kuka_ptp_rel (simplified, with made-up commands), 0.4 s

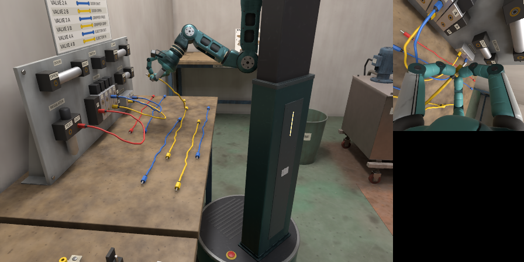R joints -43 -8 129 27 -86 63, 358 287 1021, 69 39 -61, 69 -60 40, 11, tips 0 -16 136, 8 5 134, -14 8 136. Torso joints 795. Base. Camera -690 864 1290, 71 -56 -42, -62 -78 -2

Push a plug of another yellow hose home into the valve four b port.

PTP_REL {A1 1.36, A2 0.73, A3 -2.93, A4 3.22, A5 1.13, A6 -2.31}
GRIP(0.0)
